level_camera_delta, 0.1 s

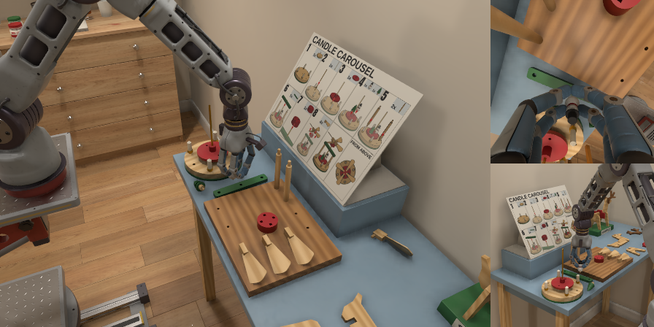R -24 651 794, 0 100 0, -59 0 -81, 0, tips 18 -7 143, 18 5 142, -18 14 146, -18 -15 146. Base. Camera 727, 0 62 79, 100 0 0

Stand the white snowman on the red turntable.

R494496511500503500500t500503499i500495498m500485494r500515494
